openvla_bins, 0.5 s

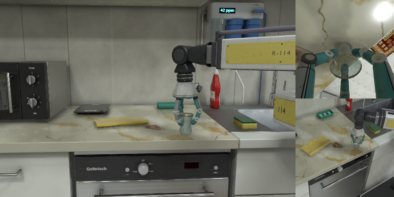R 143 85 955, 4 99 13, 24 12 -96, 35, tips 0 -25 146, 23 13 146, -22 13 146. Camera 1192, 0 -99 -16

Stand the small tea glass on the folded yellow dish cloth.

128 106 124 128 128 128 37 128 128 128 128 128 128 128 128 128
